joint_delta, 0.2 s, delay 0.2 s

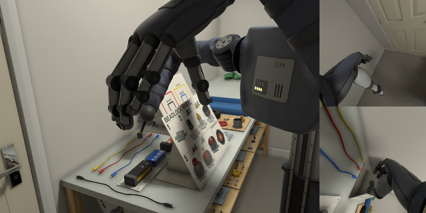R joints 51 88 -103 100 -147 90 -95, 194 -667 87, -72 -35 -60, 43 -90 0, 12, tips 17 28 106, 18 66 108, 6 43 74, -10 41 66, -22 39 60. L joints 81 34 -33 96 53 -115 35, 575 236 502, 0 0 -100, -100 0 0, 96, tips 15 12 123, 21 -106 124, 4 -106 125, -13 -107 122, -28 -104 102. Torso joints 830. Camera 718 513 600, -42 -86 -31, -89 45 -4

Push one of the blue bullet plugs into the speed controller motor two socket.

R443466468409531406569499t500500500i500500500m500500500r500500500l500500500 L500501500500500500500500
